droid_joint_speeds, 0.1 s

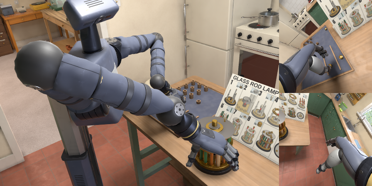R joints 6 135 -21 133 85 -22 50, 413 -372 340, 0 0 -100, 100 0 0, 96, tips 15 -12 123, 21 106 124, 4 106 125, -13 107 122, -28 104 102. L joints 77 51 -116 138 -151 99 -47, 372 230 129, 0 0 -100, -79 -61 0, 36, tips 15 -21 124, 24 -72 125, 7 -72 125, -10 -41 66, -21 -39 59. Torso joints 782. Base. Camera 287 -917 892, -8 87 -49, 99 3 -11

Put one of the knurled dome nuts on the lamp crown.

[0.00, 0.00, 0.00, 0.01, 0.00, 0.00, 0.01, 0.00, 0.000, 0.000, 0.000, 0.000, 0.000, 0.000, 0.000, 0.000, 0.000, 0.000, 0.000, 0.000, 0.000, 0.000, 0.000, -0.27, 0.18, -0.16, -0.16, -0.30, -0.15, 0.24, 0.63, 0.000, 0.000, 0.000, 0.000, 0.000, 0.000, 0.000, 0.000, 0.000, 0.000, 0.000, 0.000, 0.000, 0.000, 0.000, 0.000, 0.000, 0.000, 0.00]
